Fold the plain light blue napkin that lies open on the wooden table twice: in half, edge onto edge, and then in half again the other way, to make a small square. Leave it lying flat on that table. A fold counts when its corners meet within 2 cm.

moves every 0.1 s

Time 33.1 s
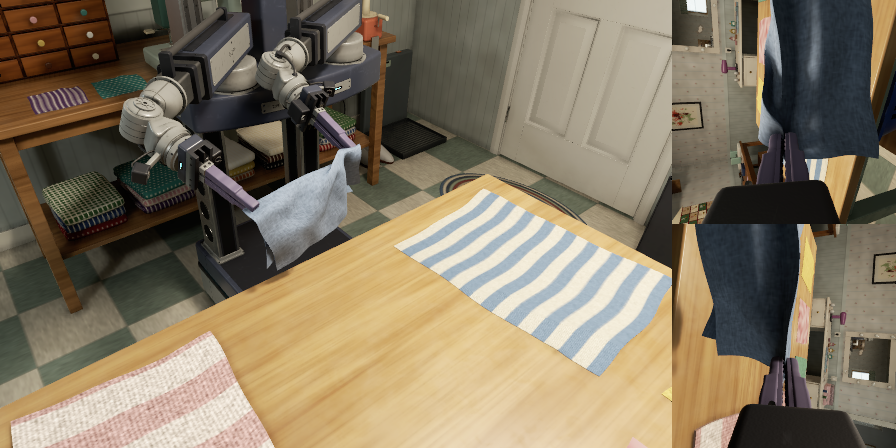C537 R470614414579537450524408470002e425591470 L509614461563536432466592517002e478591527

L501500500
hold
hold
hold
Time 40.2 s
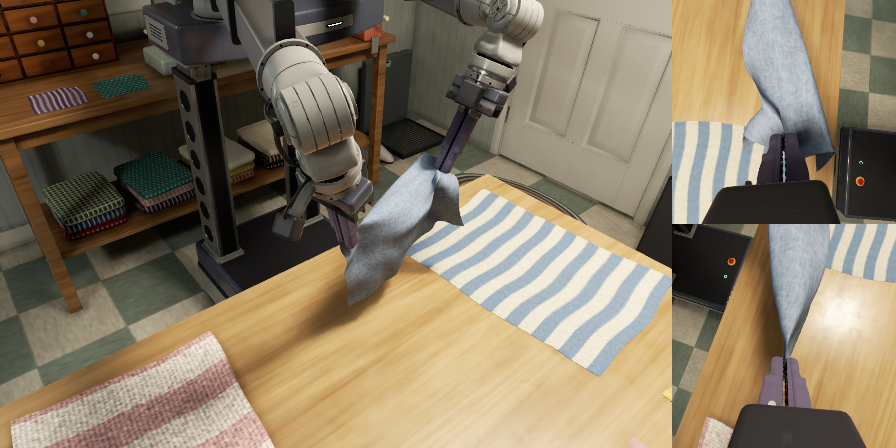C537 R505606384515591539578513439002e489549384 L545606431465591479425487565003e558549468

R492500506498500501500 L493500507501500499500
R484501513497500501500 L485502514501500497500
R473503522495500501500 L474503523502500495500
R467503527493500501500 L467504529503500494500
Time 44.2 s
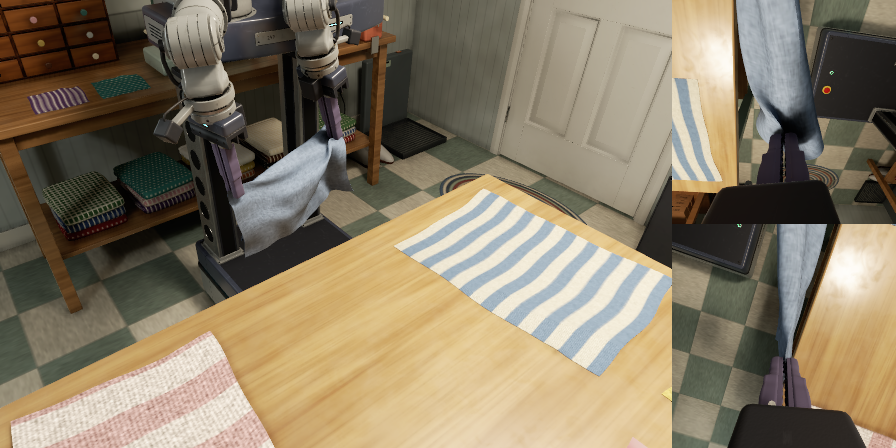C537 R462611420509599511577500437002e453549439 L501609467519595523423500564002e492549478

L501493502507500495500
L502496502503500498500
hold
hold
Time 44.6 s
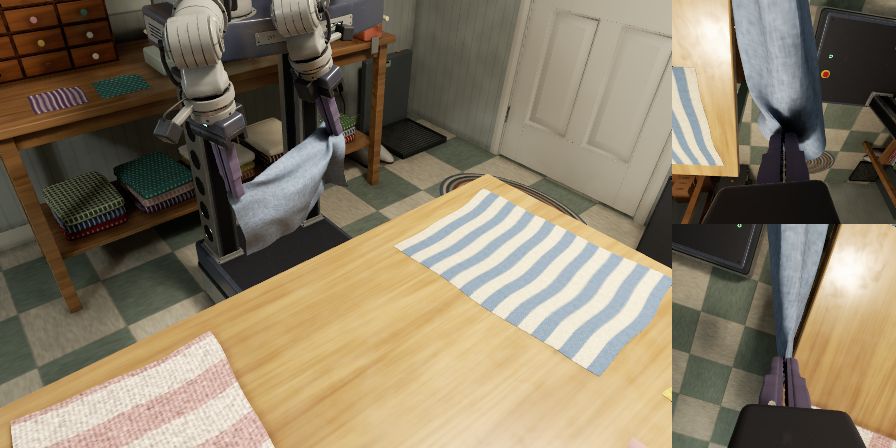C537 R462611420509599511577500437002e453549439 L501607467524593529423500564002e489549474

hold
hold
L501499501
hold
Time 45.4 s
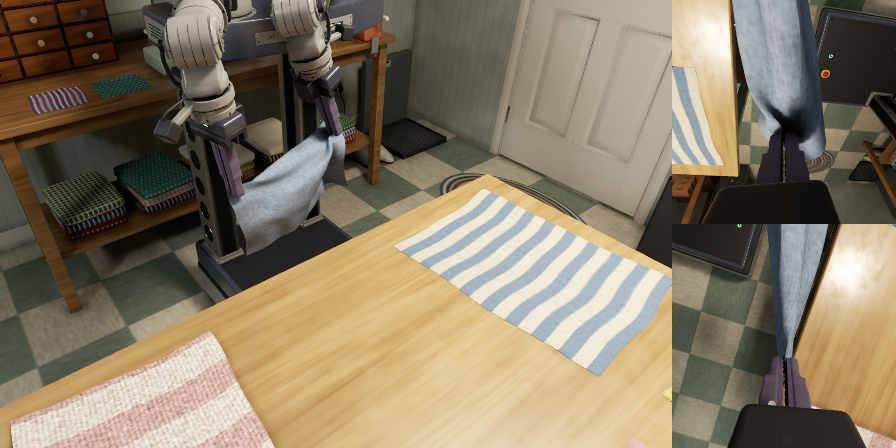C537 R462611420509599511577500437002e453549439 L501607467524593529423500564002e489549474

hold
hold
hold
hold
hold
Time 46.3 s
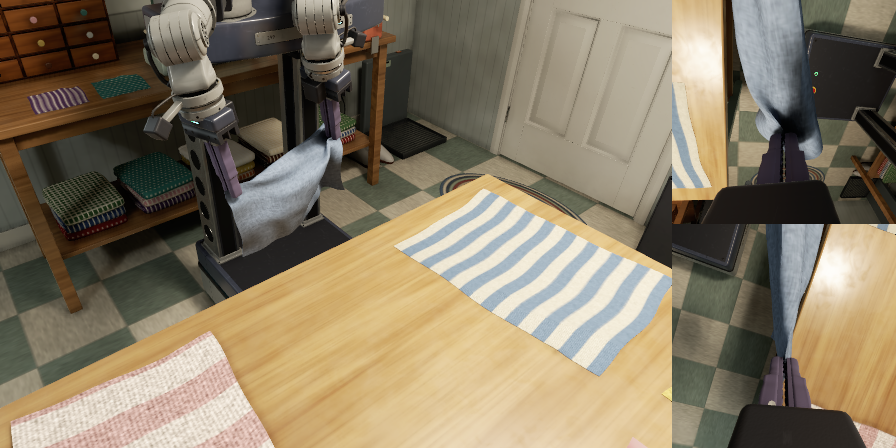C537 R461611419519598503577487437002e448549442 L500609467506596527422488561002e496549475

R495490497487500484500 L495500499495494529500
R495487497487500483500 L495493498495493530500
R496483497486500483500 L494486497495493530500
R496481497487500483500 L495480497495494529500
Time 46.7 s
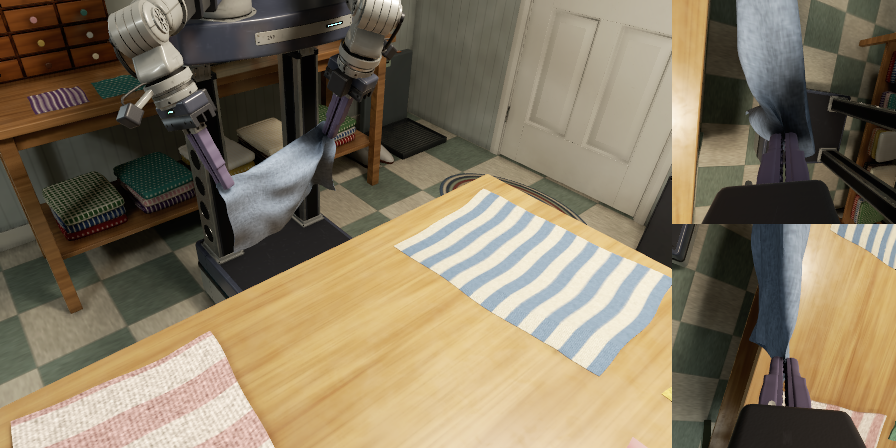C537 R459606418541590486571459442002e436549451 L498607466466592520427461556003e515549478

R497482498489501486500 L496479498496495525500
R497485498492501490500 L497481499497496519500
R499491499495500494500 L498488500499498511500
hold
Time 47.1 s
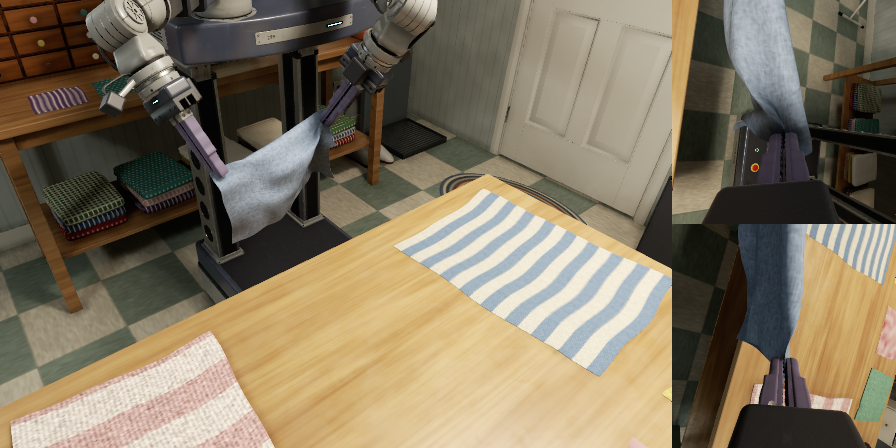C537 R458601418551583478565446446002e428549457 L497601465447583516434448554003e526549480

hold
hold
hold
hold
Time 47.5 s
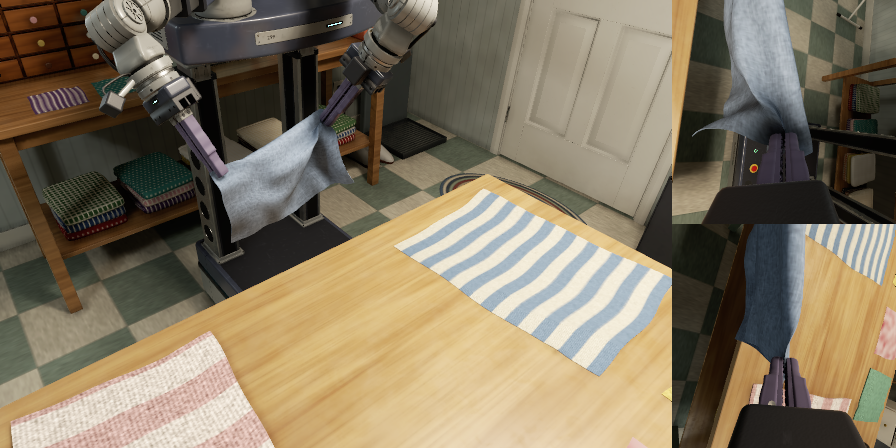C537 R458601418551583478565446447002e428549457 L497601465446583516435447554003e526549480

hold
hold
hold
hold
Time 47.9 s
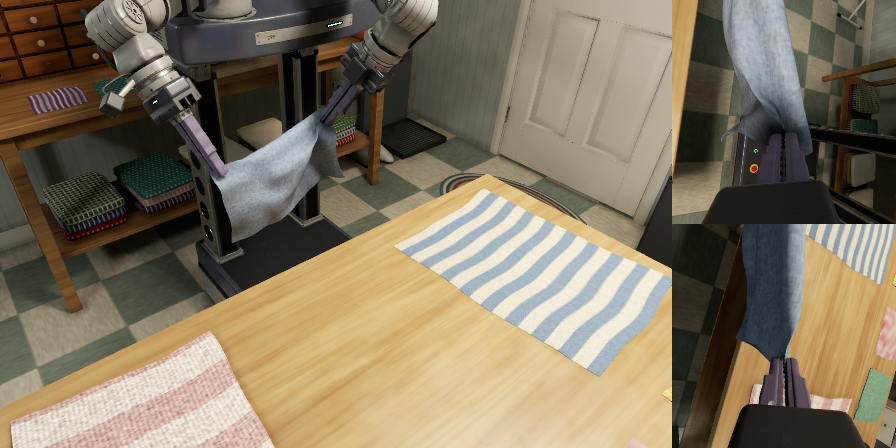C537 R458601418551583478565446447002e428549457 L497601465446583516435447554003e526549480

hold
hold
hold
hold
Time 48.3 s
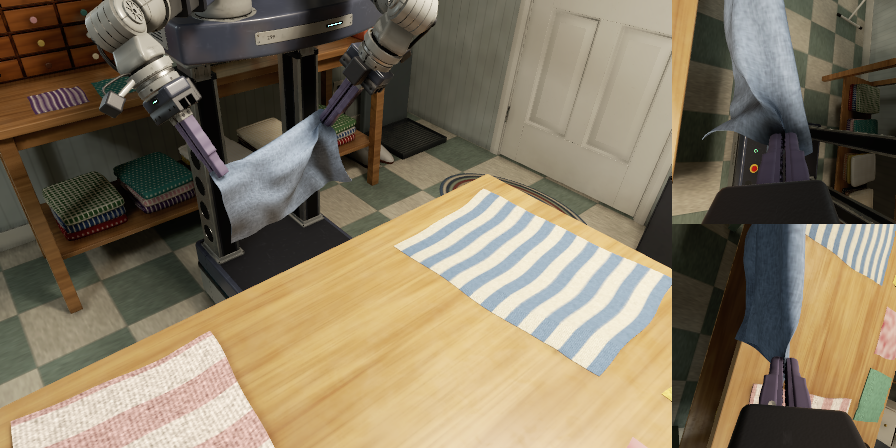C537 R458601418551583478565446447002e428549457 L497601465446583516435447554003e526549480

hold
hold
hold
L501499501502496500500
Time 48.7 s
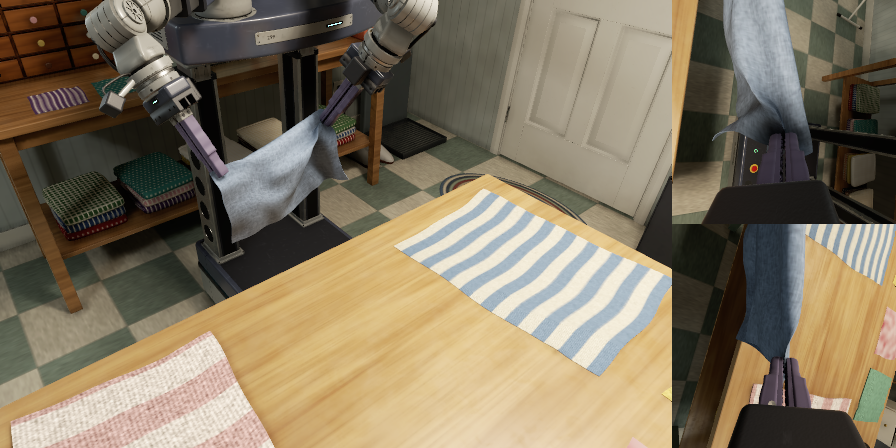C537 R458601418551583478565446447002e428549457 L497601465446583516435447554003e526549480

L501499501505492499500
L501499501509487498500
L501499501512483497500
L500499501513480496500
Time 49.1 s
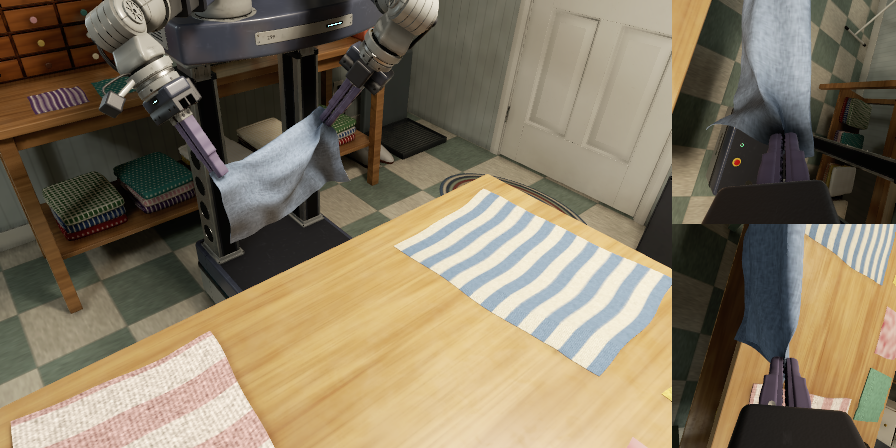C537 R458601417551583478565446447002e428549457 L497601465446582516426444537002e527549480

L500499501513480496500
L500499501513480496500
L501499500513481497500
L501499500511484497500
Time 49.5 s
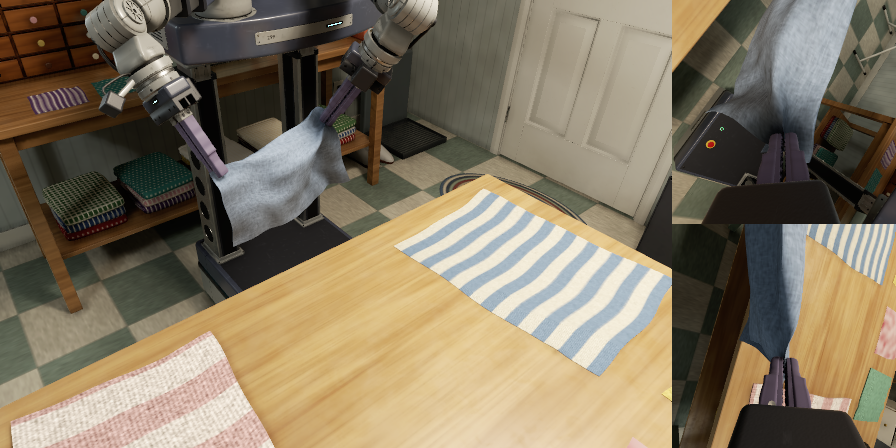C537 R458601417551583478565446447002e428549457 L497601465446583516417445501002e526549480

L501499500508488498500
hold
L500499501501498500500
hold
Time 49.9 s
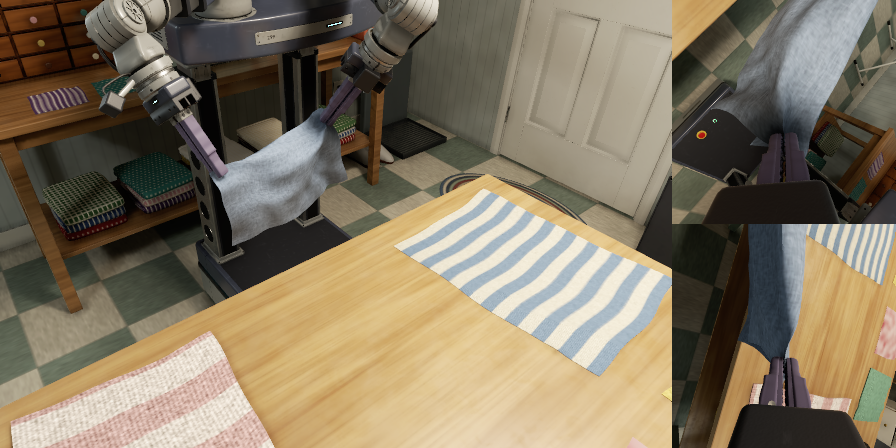C537 R458601417551583478565446447002e428549457 L497601465446583516416446492002e527549480

hold
hold
hold
hold
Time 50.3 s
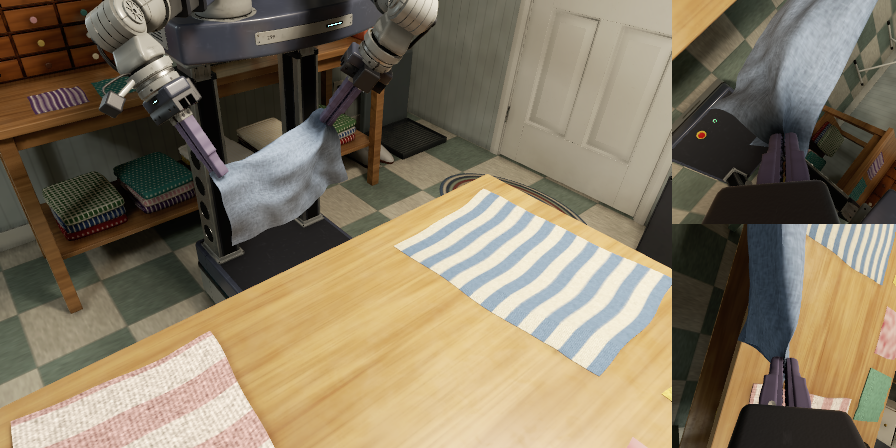C537 R458601417551583478565446447002e428549457 L497601465446583516416446492002e527549480

hold
hold
hold
hold
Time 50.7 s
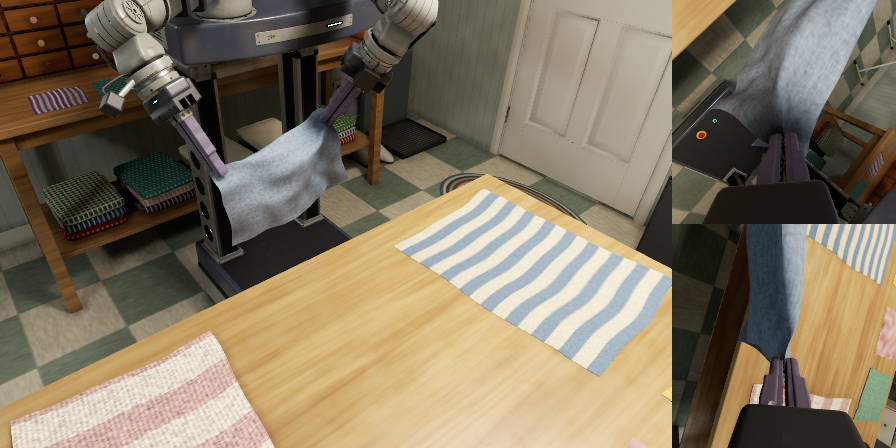C537 R458601417551583478565446447002e428549457 L497601465446583516416446492002e526549480

hold
hold
R500500501 L501500501
R500503501 L501503501
R500508500e500509500 L500508501e500509500
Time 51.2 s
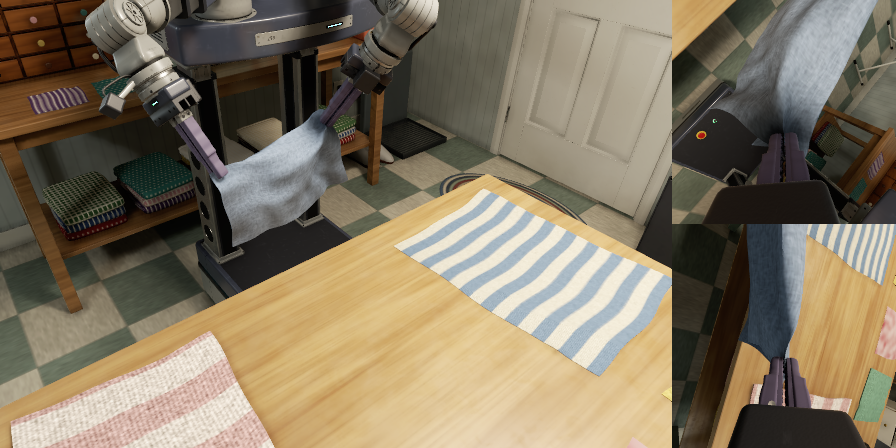C537 R458602418551583477565445447002e428549457 L497602465446582516416446492002e527549480

R501515500e501516500 L500515501e500516500
R501521500e501521500 L500521501e499521500
R501526501e502524500 L501526501e499524500
R500530501e503524499 L501530500e497524501
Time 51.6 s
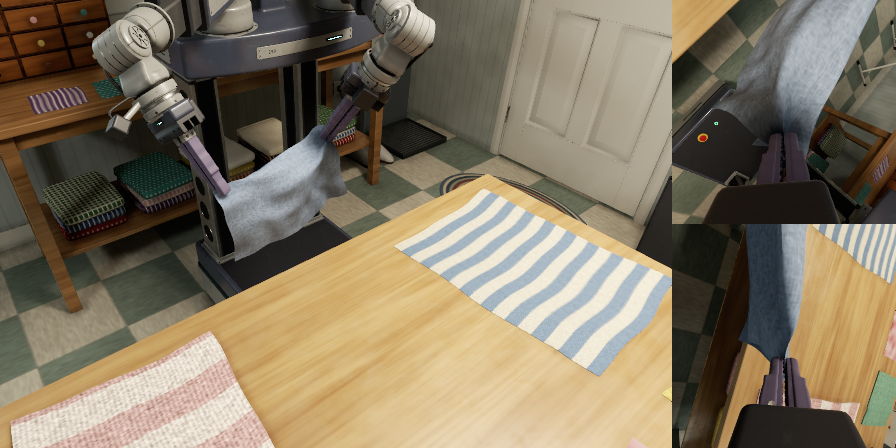C537 R458609417551583478565446447002e428557457 L497609465446583516416446492002e526557480

R500529501e503524499 L501529500e497524501
R500529500e502524499 L500529501e498524501
R501528500e501524500 L500527501e499524501
R501527501e501524500 L500527501e500524500
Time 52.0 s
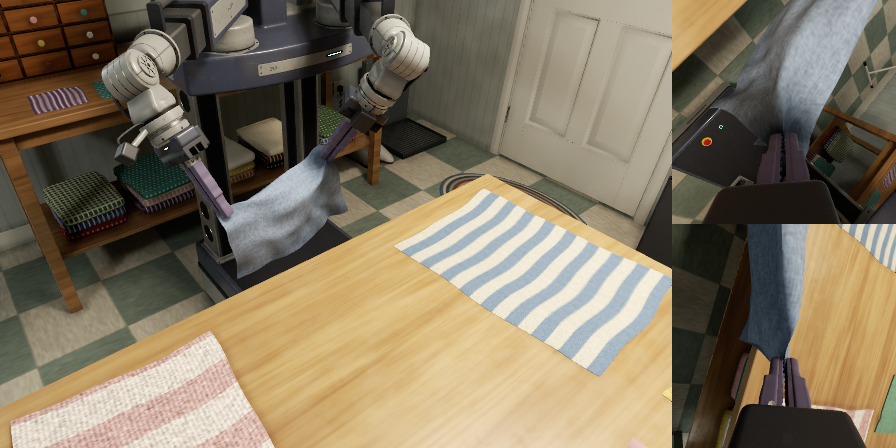C537 R458621417550584478566447446002e429567456 L497621465447583515415448492002e526567480

R500528501e501524501 L501528501e500524500
R500527501e500524500 L501527501e500524500
R500528500e501524500 L501528501e499524500
R501527501e500524500 L501527500e500524500
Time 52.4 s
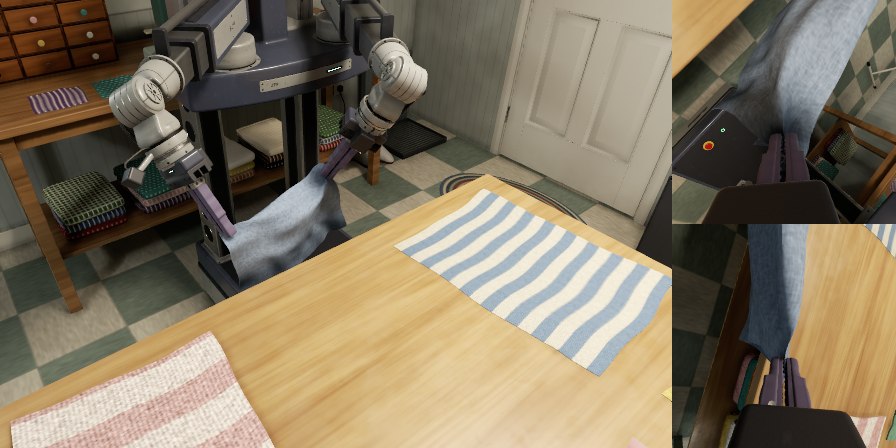C537 R458630417550584478566447446002e429577456 L497630465447584515415448492002e526577480

R501527501e500524500 L500527501e500524500
R500527501e501524500 L500527501e500524500
R500527500e500524500 L500527501e500524500
R500527500e500524500 L501527500e500524499
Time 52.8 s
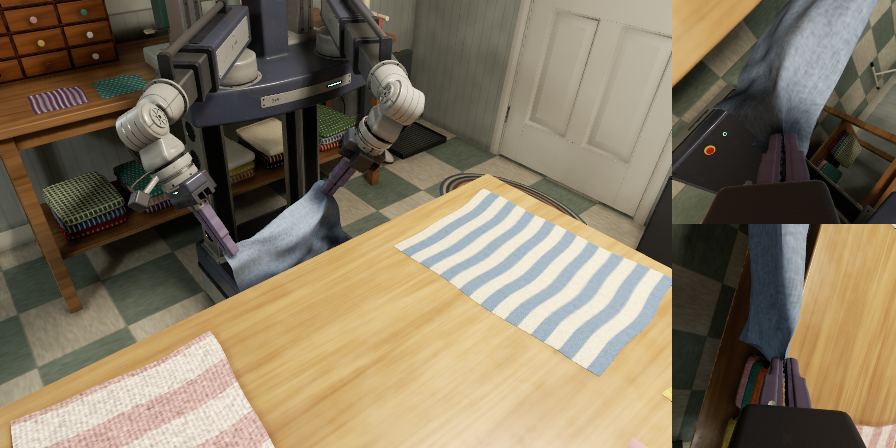C537 R458641417550584478566447446002e429587456 L497641465447583515415448492002e526587480

R501525500e500524500 L501525500e501524499
R500521501e498524502 L501521501e503524499
R500514501e498517502 L500514501e503517499
R500506501e499508501 L501506501e501508500
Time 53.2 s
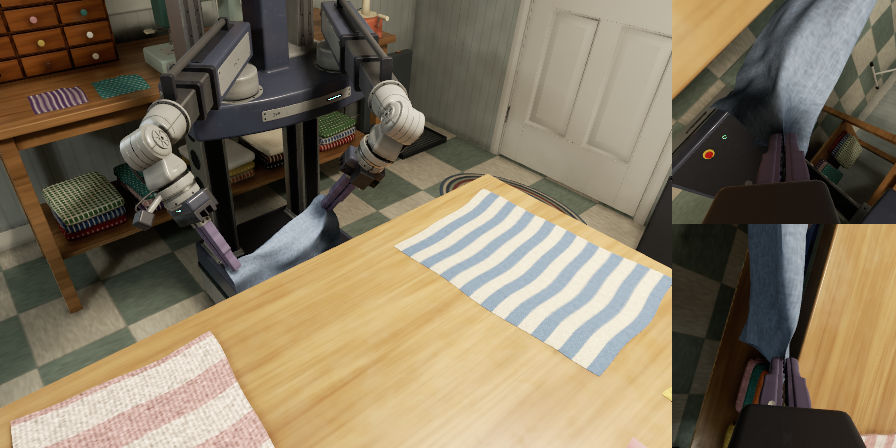C537 R458649418551583477565445447002e428596457 L497648465446582516416446492002e527596480

hold
hold
hold
L500499500
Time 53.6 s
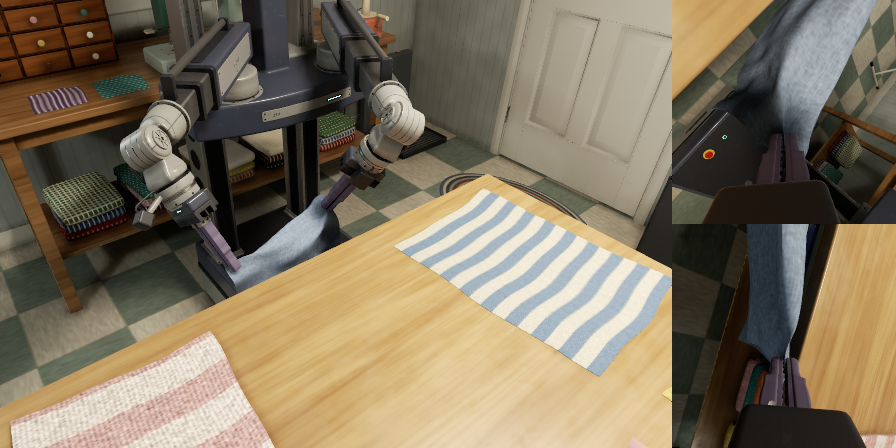C537 R458649418551583478565446447002e428597457 L497648465446582516416446492002e527597480

R501499500
R505499497 L504499497501498500500
R510499492 L510499493503496499500
R518499486 L519499486504495499500
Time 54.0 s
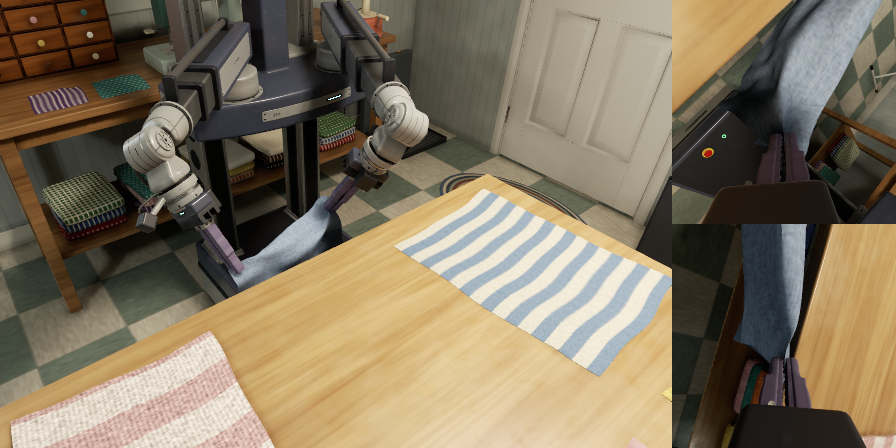C537 R459649416551583478565446447002e429597455 L498648464446582516416447489002e528597479

R524499481 L524499481503495499500
R527499478 L528499479502497499500
R527499478 L528499479
R527499478 L528499479
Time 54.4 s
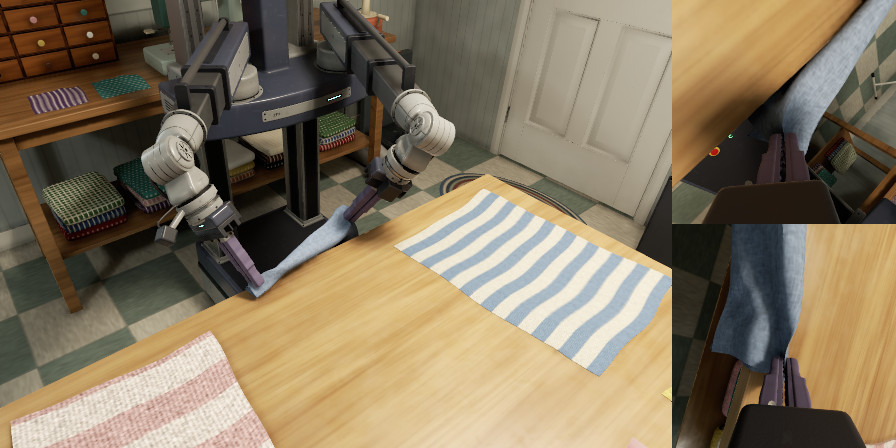C537 R469649408551583478565446447002e437597447 L508648456446582516416448484003e536597470

R528499478 L528499478
R528499478 L528499478
R528499478 L528499478
R529498478 L528499479
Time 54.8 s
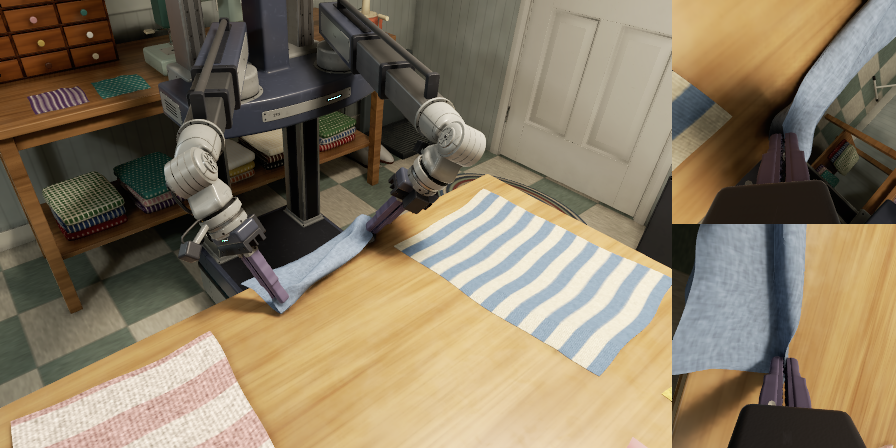C537 R481649398551583478565446447002e446597438 L520648445446582516416448484003e546597461

R528498478 L529499479
R528498478 L528499479
R527499478 L528499478
R528499478 L528499478
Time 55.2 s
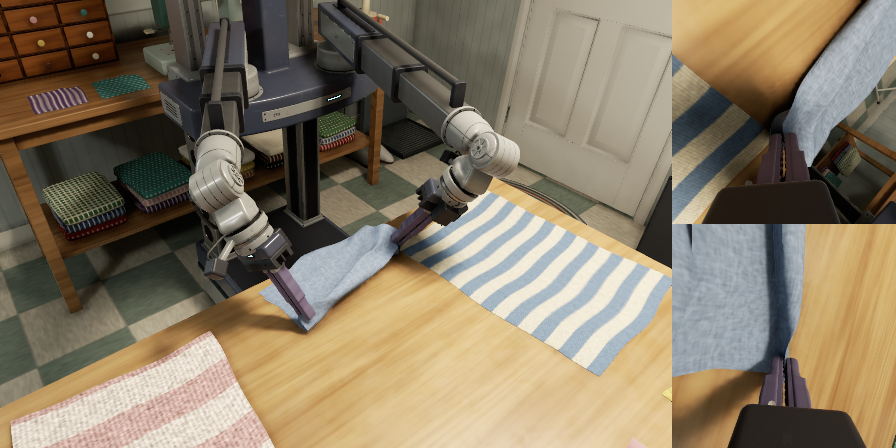C537 R492649389551583478565446447002e456597429 L531649436446582516416448484003e556597451

R527499479 L528499479
R523498482 L524498482
R517498486 L518498487
R510498492 L510498493
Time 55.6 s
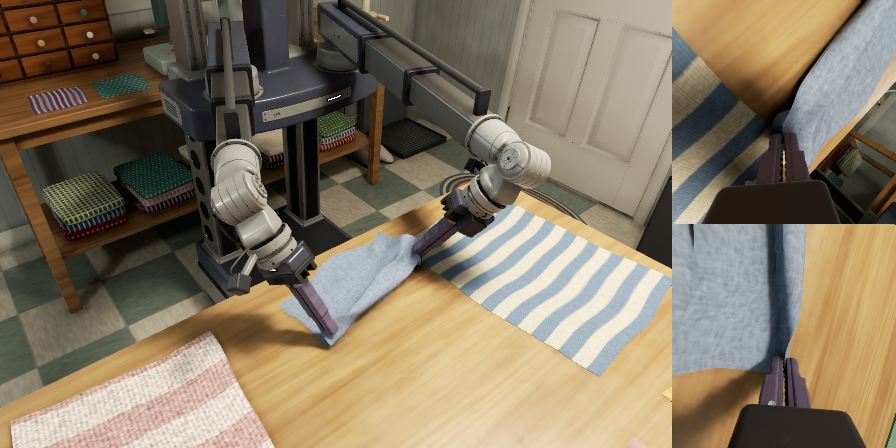C537 R500649382551583478565446447002e463597421 L540648430446582516416448484003e565597443

L504499498
hold
hold
R500499501
R500499501500500500500
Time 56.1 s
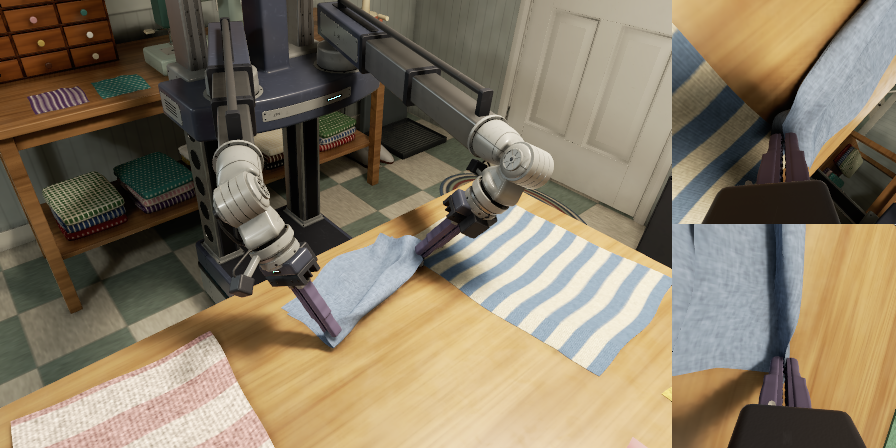C537 R501649381551583478565446447002e464597420 L540648429446583516416448484003e565597443

R500500501504498500500
R500501501511496499500
R499501501519493498500
R499498501526490498500
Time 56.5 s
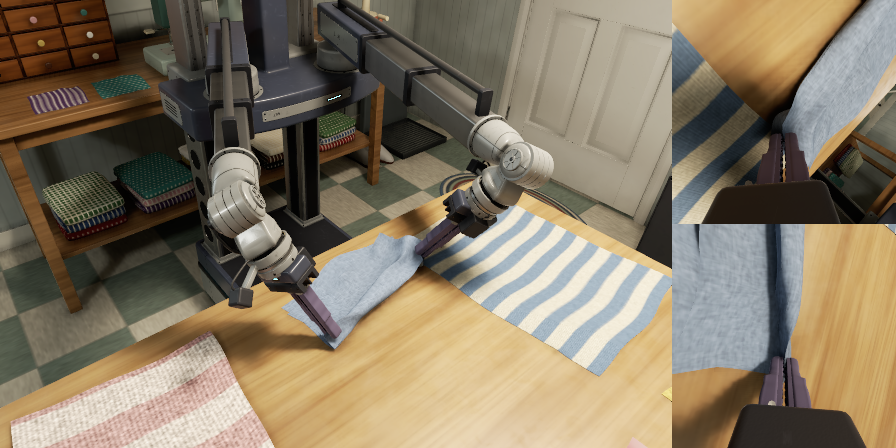C537 R501650381553584491567452443002e463597412 L540649429446583516416448484003e565597443

R499497502530490502500
R498497502531491508500
R498497502529495514500
R498496502526500517510
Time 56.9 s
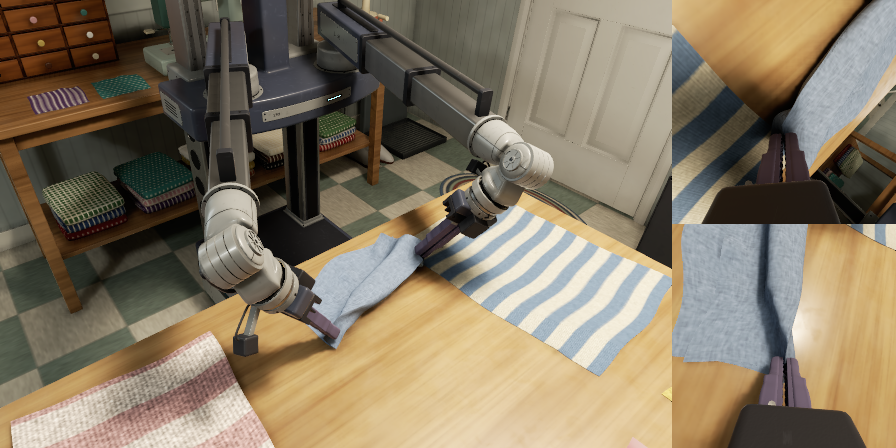C537 R500649382548584527575477438002e468597388 L540649429446583516416448484003e565597443

R499496502518502514500
R499496501508501507520
R500497501502500502500
R501498500500500500519
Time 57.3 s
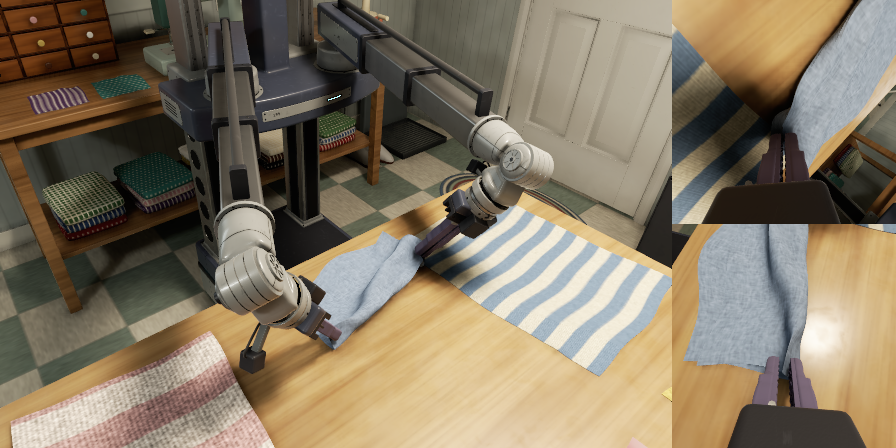C537 R500649382537582543576501434009e472597380 L540649429446583516416448484002e565597443

R504498499
R505498497500500501500
R507498496500500500500
R508497495
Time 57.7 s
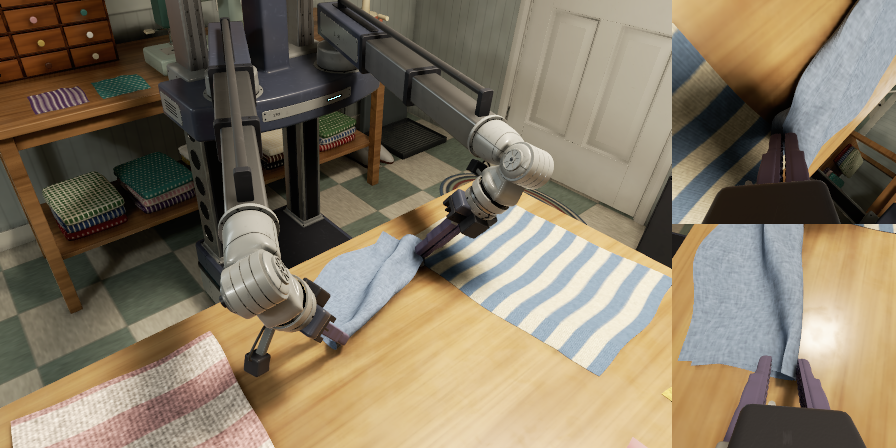C537 R501648381536582544575502434024e474597378 L540649429446583516416448484002e565597443

R509496494501500499500
R509496494501500498500
R506496496
R503497499
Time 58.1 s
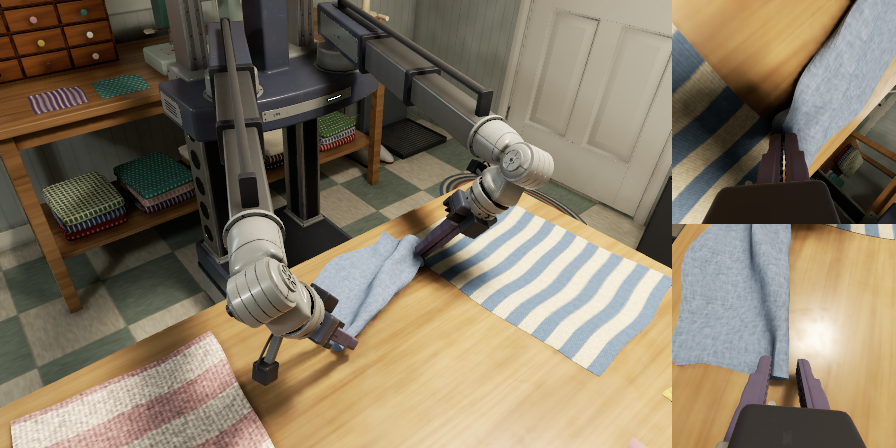C537 R505648378538581544576500434024e476597375 L540649429446583516416448484002e565597443

hold
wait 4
R500498502
hold
R500498502
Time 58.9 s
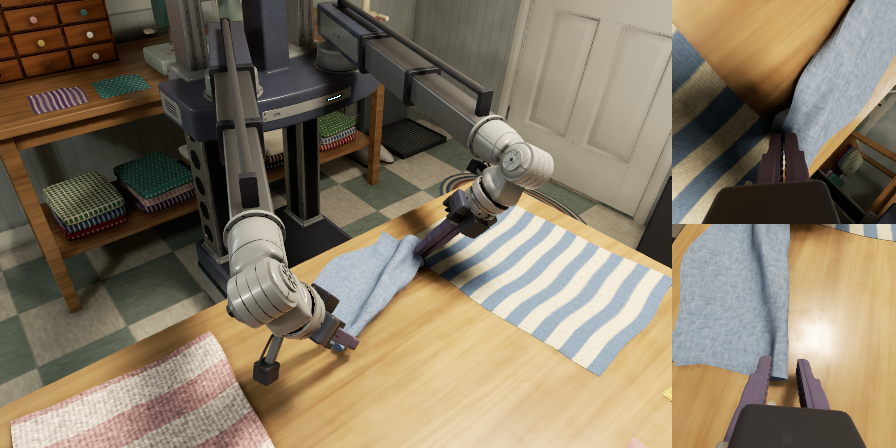C537 R505648378538581544575500434024e476597375 L540649429446583516416448484002e565597443

R500498501500500500500
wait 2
R501491500500499492500
R501484501500500485507
R501483509500508485500
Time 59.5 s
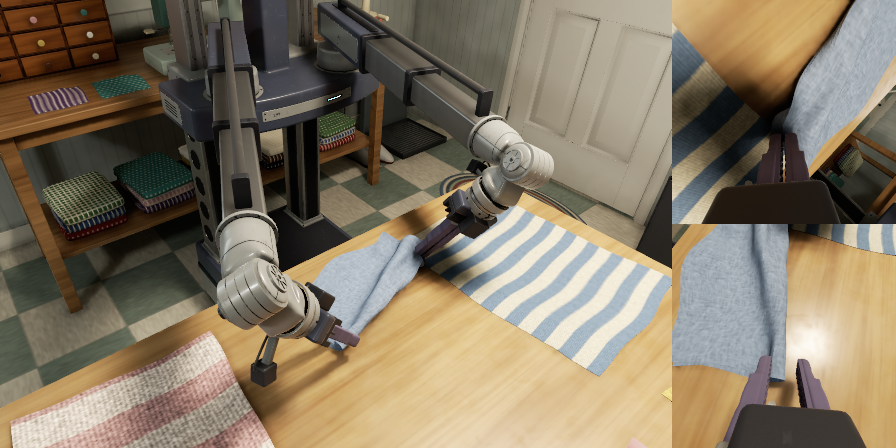C537 R505646378543578545576496435024e472597375 L540649429446583516416448484002e565597443

R501486520501519490509
R503490530502527495500
R502491534503532497505
R502491537506534497500
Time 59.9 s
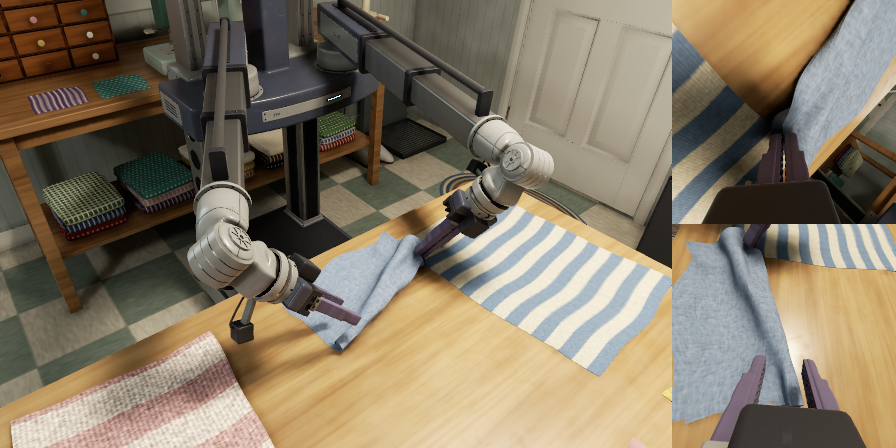C537 R506641387564571528550489414035e462597394 L540649429446583516416448484002e565597443

R502490539509536497504
R503493542511536499500
R504499544513535502500
R504506543511534505500
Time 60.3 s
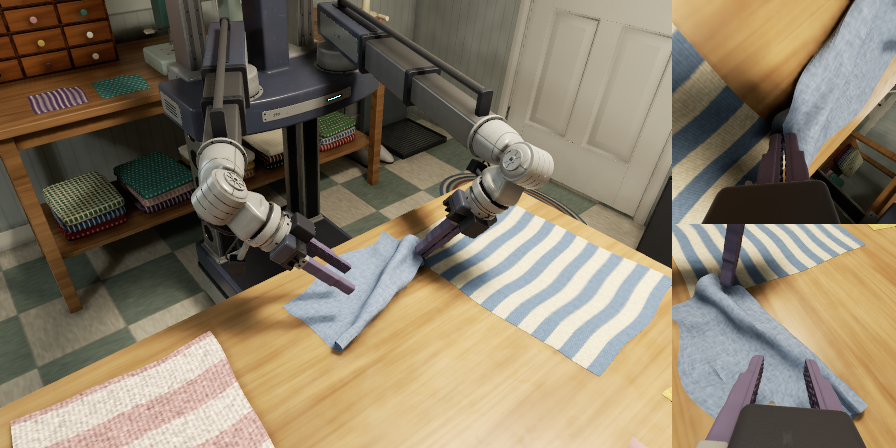C537 R507639403573568504504502400039e458597426 L540648429446583516416448484002e565597443

R503512540508532508505
R502515537504531510500
R503514536502531511503
R503512534501530510500
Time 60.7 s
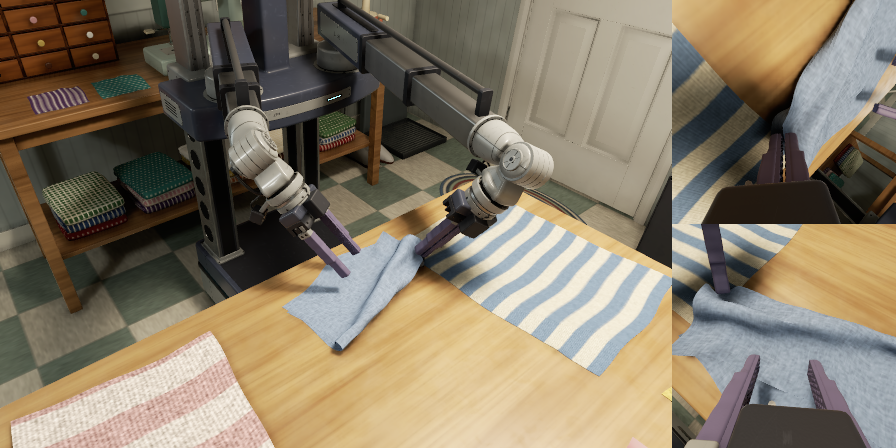C537 R509644416563576483466508406047e464597455 L540648429446583516416448484002e565597443

R502510533500529509500
R501506527499524507500
R501503520498518505500
R501501511499510503500
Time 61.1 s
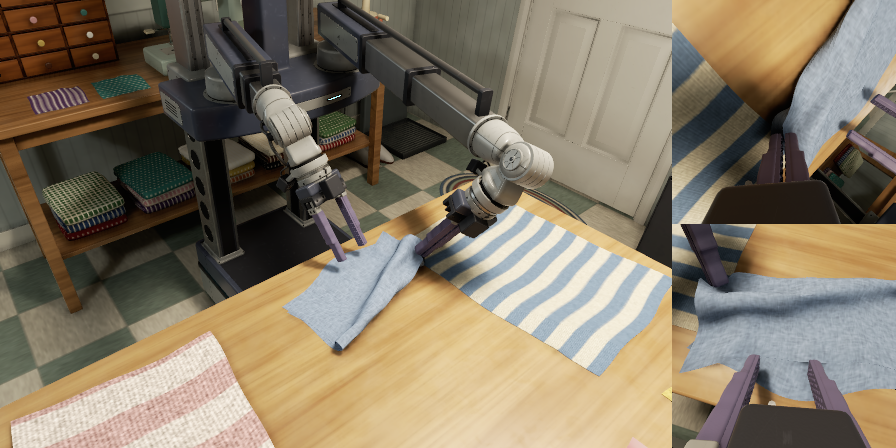C537 R509648429543582462432501426047e473597476 L540648429446583516416448484002e565597443

hold
R500499501500501500500
hold
hold
R502503499502500503500
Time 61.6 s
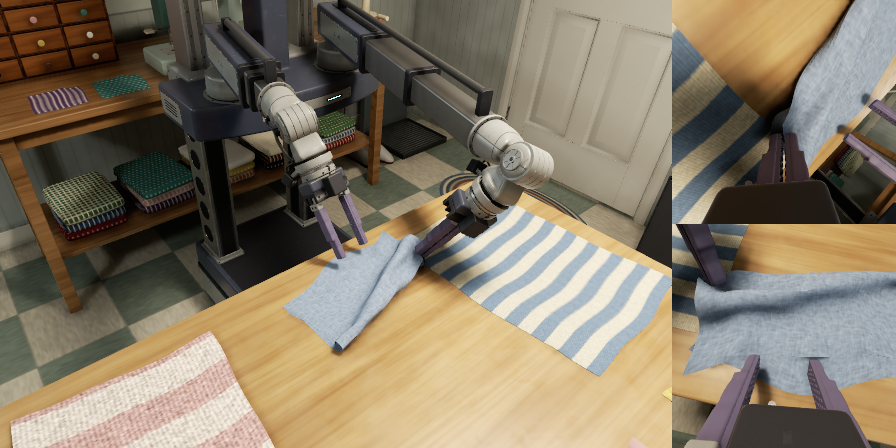C537 R510648430541582460430500429047e474597478 L540648429446583516416448484002e565597443

R504507497504500505500
R504510497507500507500
R501510499507500507500
R500507500505500506500
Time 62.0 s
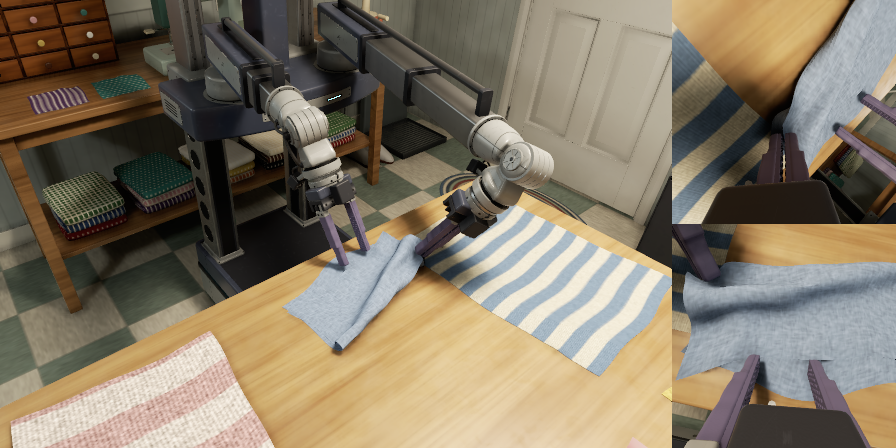C537 R511652429534588466430500429047e479597472 L540649429446583516416448484002e565597443

hold
hold
hold
R499500501500499500500
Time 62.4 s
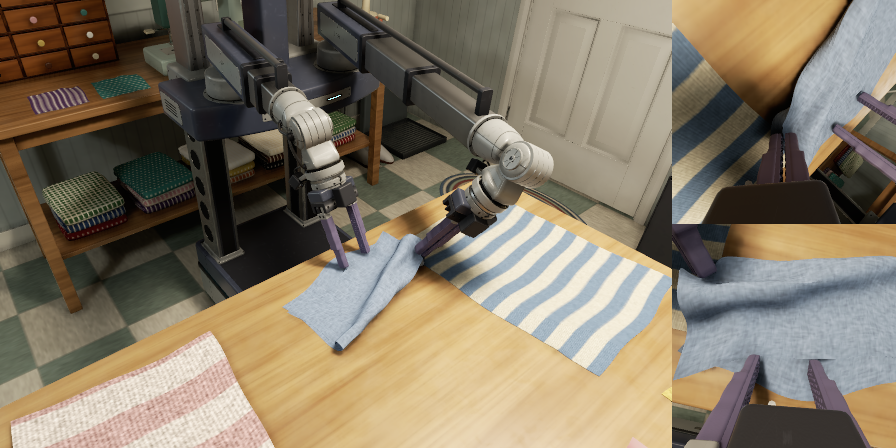C537 R511652429532589468430500429047e480597471 L540648429446583516416448484002e565597443

R498500502500498500500 L501499499
R497500503500497500500 L502499499
R496500505500497501500 L503499499
R495500505500497501500 L503499500
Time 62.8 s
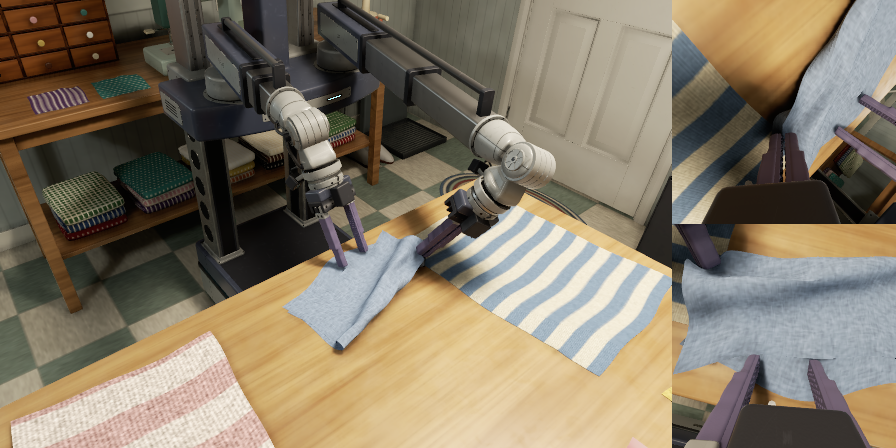C537 R510652430533589469432500427047e478597472 L541648429446583516416448484002e566597442

R495500505500497501500 L503499499
R496500504500497500500 L503499499
R497500503
R498500502500498501500 L502499500500499500500
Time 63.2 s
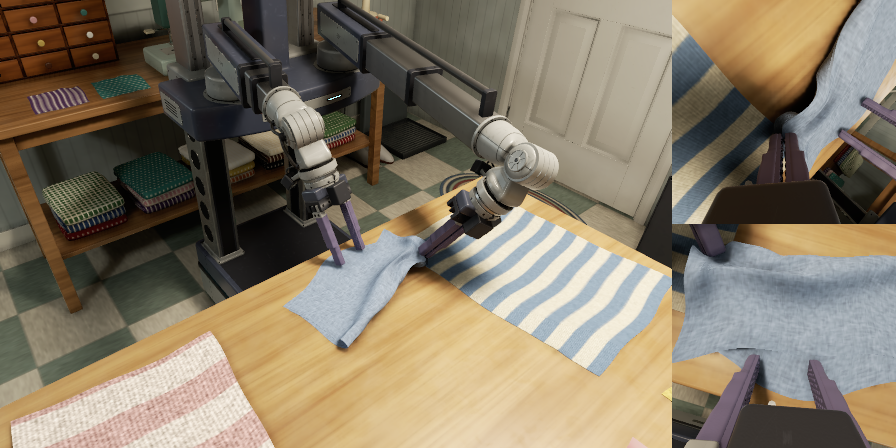C537 R509652431535589470434500425047e477597472 L542648429446582516416448484003e567597442

R498500501500499501500
R499500501
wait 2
L500499500500500500510
R499500501
hold
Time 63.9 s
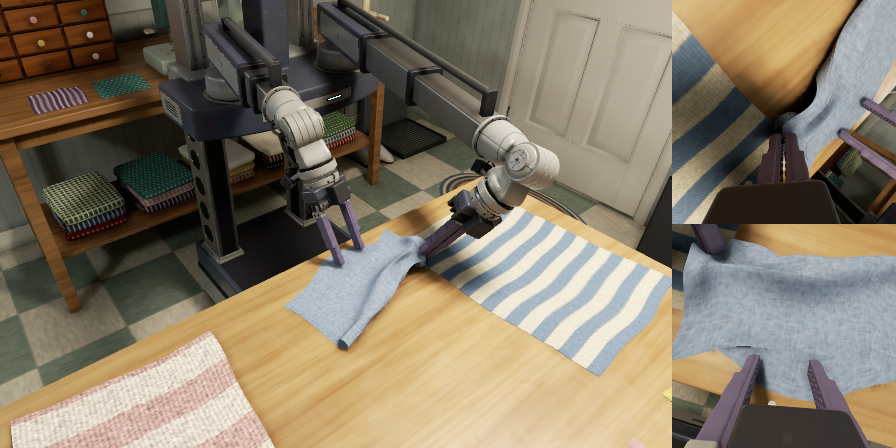C537 R509652431535589470435500424047e477597472 L542648429446582516416448483003e567597442

L501500500
hold
hold
L500499500500500500510
